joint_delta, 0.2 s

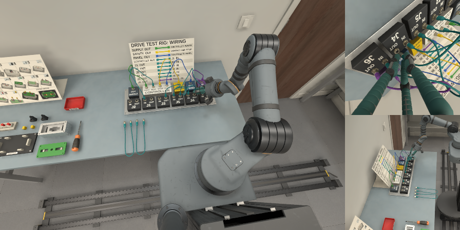R joints 65 -54 66 115 -35 -48 37, 582 -83 94, 52 40 -76, -29 91 29, 16. Torso joints 890. Base. Head -8 62. Camera 4 160 904, 46 -7 -88, -14 -99 0

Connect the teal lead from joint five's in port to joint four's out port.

R511495523492518467488484 E499500
